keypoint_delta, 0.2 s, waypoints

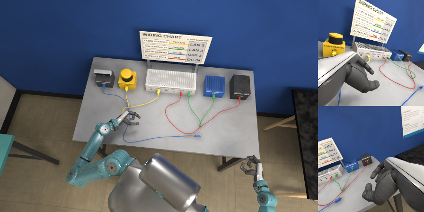R 466 1252 220, -63 50 59, 67 -4 74, 8, tips 18 30 106, 18 64 108, 7 43 74. L -122 1315 476, 86 50 -11, -14 3 -99, 12, tips 15 -28 124, 15 -66 126, 6 -43 74. Base. Camera 1434, 1 92 40, 100 -1 0

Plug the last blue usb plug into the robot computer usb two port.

R501501500497499497503499503t500500500i500500500m500500500 L501500500500500496501499504t499500500i500499500m500500500 B520455515
